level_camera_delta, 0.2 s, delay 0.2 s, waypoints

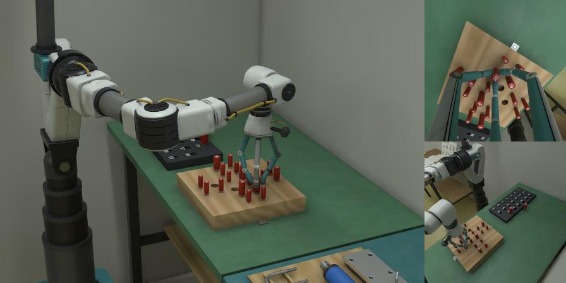R 123 878 1724, -2 100 -1, -92 -2 -38, 16, tips 0 -13 198, 13 8 199, -12 8 199. Base. Camera 1819, 0 40 92, 100 0 0

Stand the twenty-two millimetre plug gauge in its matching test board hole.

R500499500500500500505t500497500i501501500m499501500 B499500500
